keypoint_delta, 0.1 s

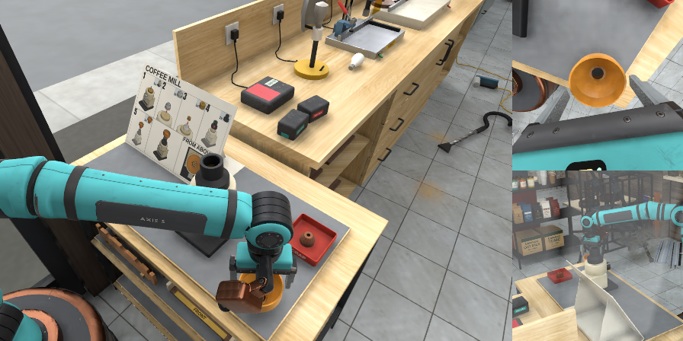R 41 696 371, 0 100 0, 100 0 -1, 110. Camera 807, 3 69 73, 100 -4 0

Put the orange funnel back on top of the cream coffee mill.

R500522500501501501501500501
